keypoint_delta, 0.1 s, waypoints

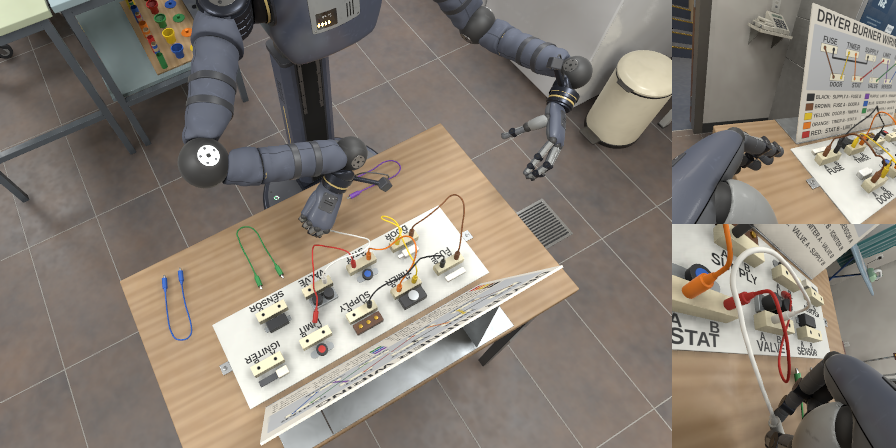R -96 1081 550, -38 92 10, -26 0 -97, 1, tips 15 33 125, 17 55 126, 7 44 64, -10 42 57, -21 41 52. L 380 992 690, -76 59 -27, -27 9 96, 96, tips 15 12 123, 21 -106 124, 4 -106 125, -13 -107 122, -28 -104 102. Camera 1131, -4 89 46, 100 4 0

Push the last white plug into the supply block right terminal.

R501470499499500497502500506t501510497i501490497m500501500r500500500l500500500 L500499499500501502500502502
